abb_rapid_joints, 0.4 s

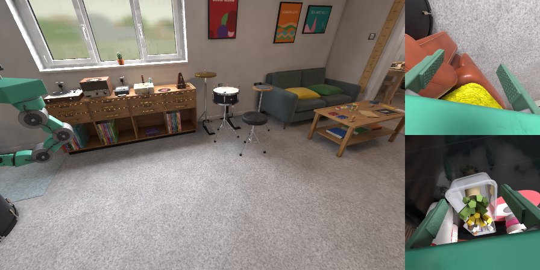R joints 66 56 8 20 56 -116 -81, 322 -776 93, 21 28 -94, -81 59 0, 104. L joints -37 -32 73 70 57 -145 95, 329 -16 149, 0 0 -100, 0 100 0, 104. Torso joints 82. Base. Camera 603 1394 899, -83 -23 -51, -26 97 -2
T_ROB_R: MoveAbsJ [65.8,55.6,8.2,20.3,56.1,-115.6,-81.2], vmax, fine, tool0;
T_ROB_R: g_MoveTo 104.0;
T_ROB_L: MoveAbsJ [-37.4,-31.8,73.2,69.7,57.4,-144.5,94.8], vmax, fine, tool0;
T_ROB_L: g_MoveTo 104.0;
Set_torso [82.4];
Set_base [0.0,0.0,0.0];

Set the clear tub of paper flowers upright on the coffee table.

T_ROB_R: MoveAbsJ [65.6,56.5,6.0,20.0,55.2,-113.5,-82.5], vmax, fine, tool0;
T_ROB_L: MoveAbsJ [-37.5,-31.7,73.1,69.7,57.4,-144.5,94.8], vmax, fine, tool0;
Set_base [0.0,0.1,0.0];
